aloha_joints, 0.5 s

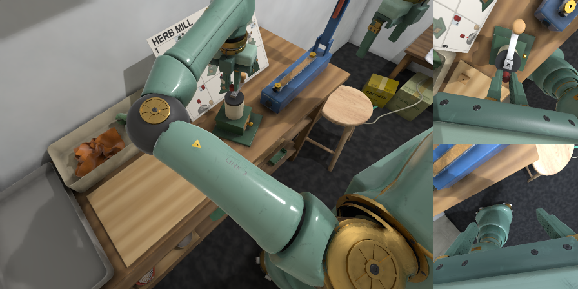R joints 137 55 -101 119 154 -118 103, 424 -238 245, 0 0 -100, 0 -100 0, 110. L joints 120 31 -95 89 142 -115 44, 547 148 201, 0 1 -100, -79 -61 0, 15. Torso joints 229. Base. Camera 158 376 641, 47 -19 -86, -48 -87 -7
[2.086, 0.539, -1.661, 1.562, 2.483, -2.009, 0.775, 0.13, 2.384, 0.962, -1.762, 2.079, 2.692, -2.053, 1.797, 1.00, 0.229, 0.000, 0.000, 0.000]

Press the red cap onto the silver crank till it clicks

[2.061, 0.524, -1.657, 1.556, 2.449, -1.983, 0.770, 0.00, 2.384, 0.963, -1.762, 2.079, 2.692, -2.053, 1.796, 1.00, 0.229, 0.000, 0.000, 0.000]
